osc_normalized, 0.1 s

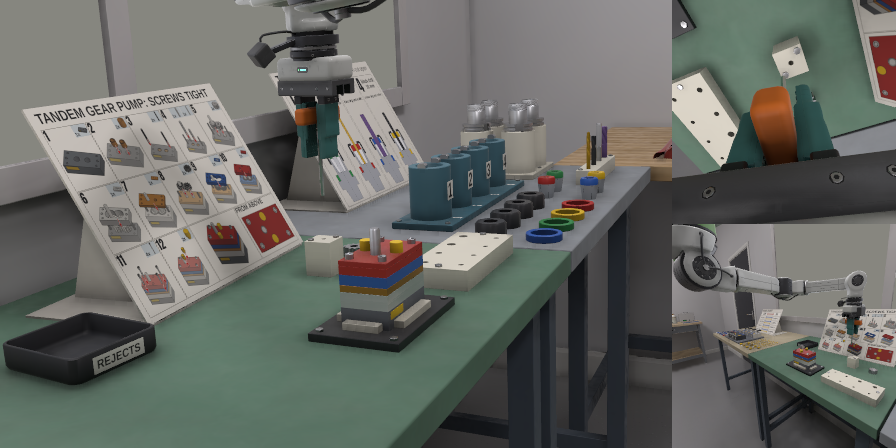R 742 -443 1020, 1 -1 -100, 83 -55 1, 21. Base. Camera 612 724 1169, 10 -97 -21, -99 -8 -6

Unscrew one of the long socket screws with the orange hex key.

[-0.029, 0.059, 0.012, 0.001, -0.003, -0.227, 1.00, 0.000, 0.000, 0.000]
